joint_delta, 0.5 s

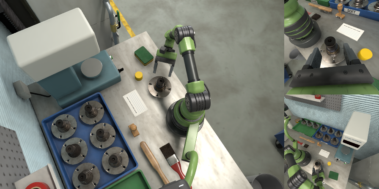R joints 64 70 82 -122 -110 47, 160 -170 99, -2 90 -44, 100 2 0, 64. Camera 130 308 1032, 9 -34 -93, -96 -27 0

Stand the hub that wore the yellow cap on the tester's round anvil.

R490494557476561452500
